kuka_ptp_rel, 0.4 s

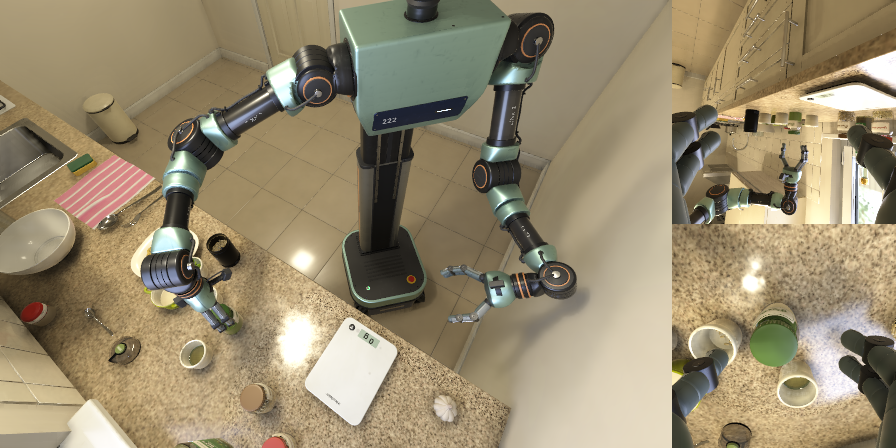R joints -1 72 88 -109 89 152, 413 -588 1076, 0 -1 -100, 90 44 -1, 90, tips 0 -54 145, 12 53 146, -12 53 147. L joints 23 -4 72 -124 104 0, 489 8 1024, -22 -84 -50, 97 -23 -4, 104, tips 0 61 146, 12 -60 147, -12 -60 147. Torso joints 880. Camera 712 -279 1815, -54 4 -84, 18 98 -8

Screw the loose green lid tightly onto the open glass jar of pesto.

R: PTP_REL {A1 1.19, A2 0.68, A3 5.87, A4 0.78, A5 2.99, A6 5.59}
R: GRIP(90.5)
L: PTP_REL {A1 0.01, A2 -0.15, A3 0.05, A4 -0.17, A5 -0.01, A6 0.06}
L: GRIP(103.8)
